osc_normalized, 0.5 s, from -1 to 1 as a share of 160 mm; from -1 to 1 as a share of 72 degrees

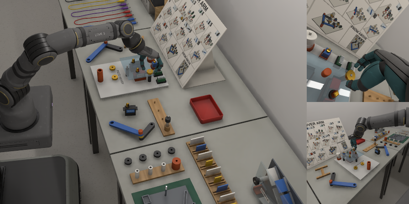R 582 68 78, -1 0 -100, 98 -18 -1, 36, tips 13 15 105, 18 63 105, 3 63 105. Camera 353 -1159 1134, 14 69 -71, 99 -16 4

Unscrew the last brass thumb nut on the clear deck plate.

[-0.002, -0.003, -0.005, 0.007, 0.001, -0.507, 0.09, 0.000, 0.000, 0.000, 0.000, 0.000, 0.000, 0.000, 0.000, 0.000]
